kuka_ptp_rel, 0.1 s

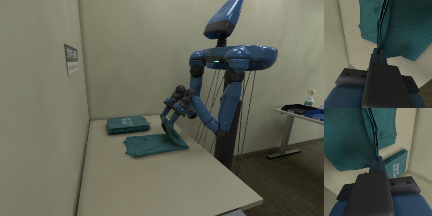R joints -34 -1 144 -20 -112 -69, 418 -76 186, 57 0 -82, 82 -1 57, 4. L joints -34 -1 144 -20 -112 -69, 417 76 186, 57 0 -82, -82 0 -57, 5. Torso joints 616. Base. Camera 832 1035 571, -33 -91 -27, -94 33 3

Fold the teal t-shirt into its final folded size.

R: PTP_REL {A1 -0.07, A2 0.02, A3 -0.01, A4 -0.06, A5 -0.03, A6 0.02}
R: GRIP(1.4)
L: PTP_REL {A1 0.04, A2 -0.04, A3 0.05, A4 0.04, A5 0.01, A6 -0.02}
L: GRIP(7.0)
SET_base({forward 9.0, left -0.3, turn_left -0.08})
